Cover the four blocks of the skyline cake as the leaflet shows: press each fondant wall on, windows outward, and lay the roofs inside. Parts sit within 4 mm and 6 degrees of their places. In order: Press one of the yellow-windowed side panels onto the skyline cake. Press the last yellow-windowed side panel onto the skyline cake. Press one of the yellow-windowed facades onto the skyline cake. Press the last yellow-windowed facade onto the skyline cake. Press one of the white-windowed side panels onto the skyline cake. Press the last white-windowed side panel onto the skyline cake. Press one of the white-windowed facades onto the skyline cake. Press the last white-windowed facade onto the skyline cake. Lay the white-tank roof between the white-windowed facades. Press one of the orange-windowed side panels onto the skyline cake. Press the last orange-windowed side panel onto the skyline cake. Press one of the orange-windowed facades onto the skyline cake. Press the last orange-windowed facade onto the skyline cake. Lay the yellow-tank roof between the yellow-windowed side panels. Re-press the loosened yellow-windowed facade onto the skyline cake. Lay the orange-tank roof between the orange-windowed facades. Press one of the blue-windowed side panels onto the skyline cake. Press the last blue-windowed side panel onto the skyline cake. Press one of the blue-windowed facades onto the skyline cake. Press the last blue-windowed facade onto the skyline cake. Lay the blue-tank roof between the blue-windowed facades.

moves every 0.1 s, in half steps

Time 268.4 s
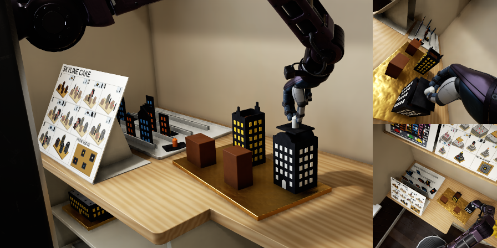C518 R556574480502600502473498596012t513526604i520551605m506550606r492534554l482533549e521487437

hold
hold
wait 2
R496500501500498500500
hold
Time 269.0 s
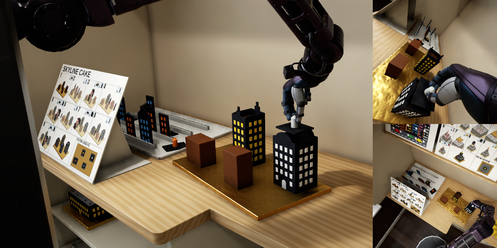C518 R556574480501600502472498596012t513526604i520551605m506550606r492534554l482533549e521487437

hold
R498498499
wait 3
R498500499
R499498498500502500500
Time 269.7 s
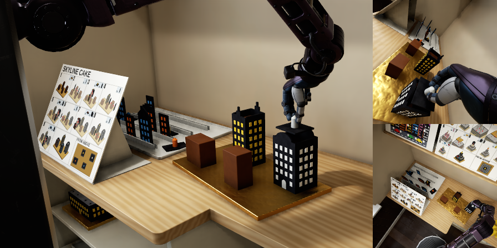C518 R556574480501600502472498596012t513526604i520551605m506550606r492534554l482533549e521487437

hold
R498498499
hold
hold
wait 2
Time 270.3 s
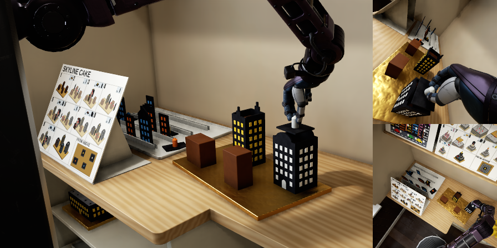C518 R556574480501600502473498596012t513526604i520551605m506550606r492534554l482533549e521487437

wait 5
R496498501
hold
hold
hold
R498502499
R498506499e502512501
R496510499e500516500
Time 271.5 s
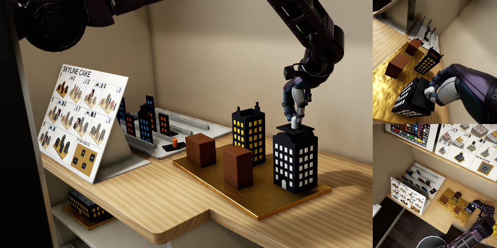C518 R556574480501600502473498596012t513526604i520551605m506550606r492534554l482533549e521487437

R496508499
hold
R498498501
hold
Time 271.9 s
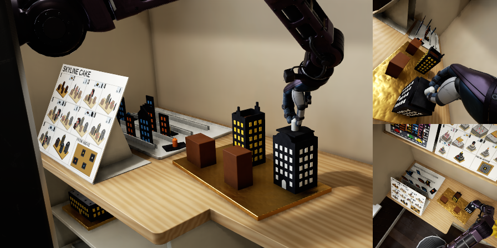C518 R556575480501600502473498596012t513526604i520551605m506550606r492534554l482533549e521488437

hold
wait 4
R496502499
R498508499e502514501
R498512499e502520501
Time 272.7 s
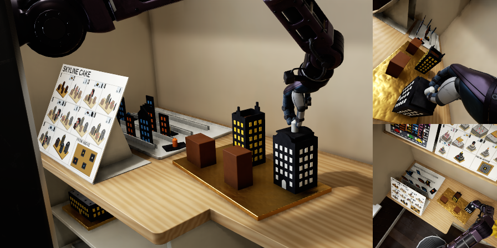C518 R556577480501600502473498596012t513526604i520551605m506550606r492534554l482533549e521489437

R498510501
hold
hold
hold
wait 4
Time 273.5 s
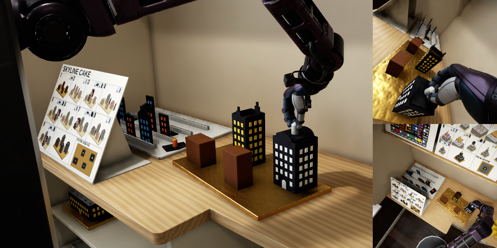C518 R556578480501600502473498596012t513526604i520551605m506550606r492534554l482533549e521491437

hold
R496500499
R496508499e500514500
R498512499
hold
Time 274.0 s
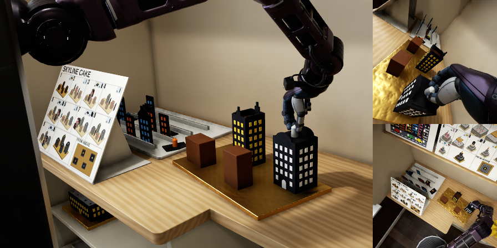C518 R556579480501600502473498596012t513526604i520551605m506550606r492534554l482533549e521492437

R498500501
hold
hold
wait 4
R498502499e499510502
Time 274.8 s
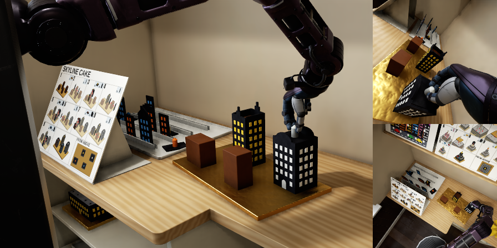C518 R556579480501600502473498596012t513526604i520551605m506550606r492534554l482533549e521492437

R498512499e499518502
R498520499e500526500
R498516501e500522500
R496508501
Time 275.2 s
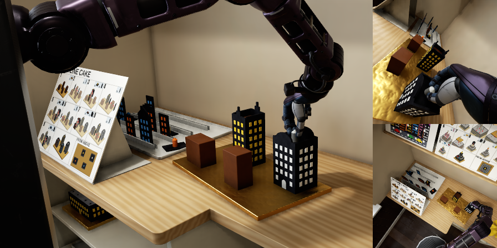C518 R556583480501600502473498596012t513526604i520551605m506550606r492534554l482533549e521496437

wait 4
Rt500501500
Rt500501500m500499500
Rt500498500i500502500m500502500
Rt500497500i500503500m500503500
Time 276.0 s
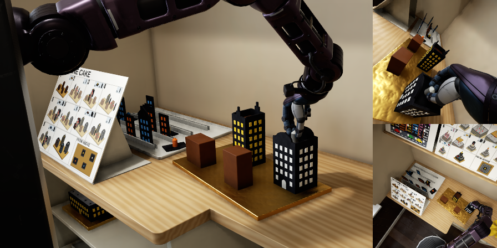C518 R556583480501600502473498596013t513526605i520552605m506550606r492534554l482533549e521496437

hold
Rt500499500i500501500m500504500
Rr500500501l500500501
Rt500501500
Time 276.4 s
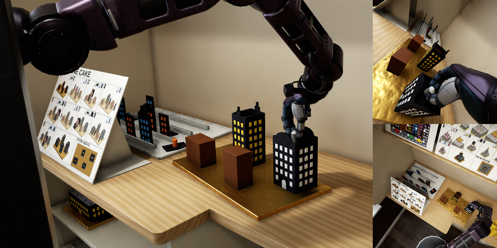C518 R556583480501600502473498596018t512523605i520554605m506554606r492534554l482533549e521496437

hold
hold
R498494499
R498482499m500499500e499488502
R498466499e501472502
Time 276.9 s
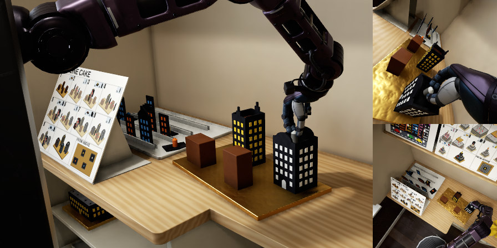C518 R556581480501600502473498596018t512524605i520554605m506555606r492534555l482533550e521495437

R498456499e501460502
R496458499e501462502
R496470501
hold
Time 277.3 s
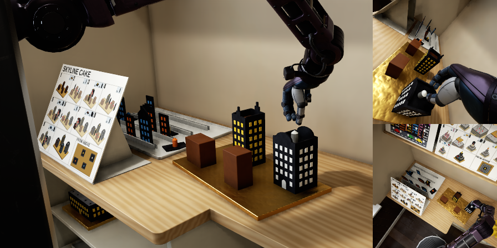C518 R556574480501600502473498596017t512524605i520554605m506554606r492534555l482533550e521487437

hold
hold
hold
R498480499t500498500i500503501m500502500
